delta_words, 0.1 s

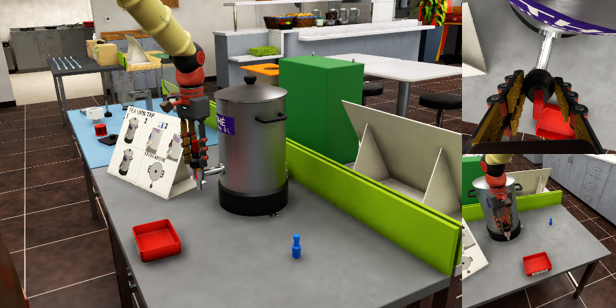R -113 407 1066, 1 100 1, 66 0 -75, 42. Base. Camera 583, -2 35 94, 100 4 0

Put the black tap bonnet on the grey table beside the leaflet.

R left 1 ccw 27 close 9 B500500500
